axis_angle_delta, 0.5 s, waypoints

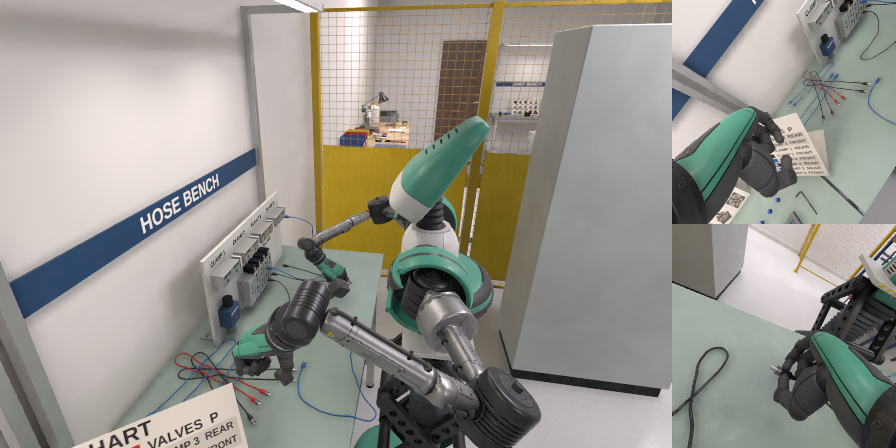R 333 -315 60, -3 -20 -98, -99 16 0, 0, tips 18 36 105, 19 56 107, 7 44 65, -10 41 58, -22 41 53. L 290 483 380, 0 0 -100, -91 42 0, 10, tips 17 -29 107, 18 -65 108, 6 -44 74, -10 -40 66, -21 -39 60. Base. Camera 77 950 886, 18 -90 -40, -98 -20 -1

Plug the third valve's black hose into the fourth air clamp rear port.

right position: 0.3 -0.2 1.0; rotation: 0.48 -0.56 0.68 1.4; gripper: 0.0; thumb: 0.2 1.8 -1.1; index: 0.4 -1.7 -1.2; middle: 0.0 0.1 -0.3; ring: 0.0 0.1 -0.2; little: 0.0 0.1 -0.2
left position: 0.0 0.0 0.0; gripper: 1.0; thumb: 0.0 0.0 -0.1; index: 0.0 0.0 0.0; middle: 0.0 0.0 0.0; ring: -0.1 0.0 0.0; little: 0.0 -0.1 0.0
base: 0.0 0.0 0.0
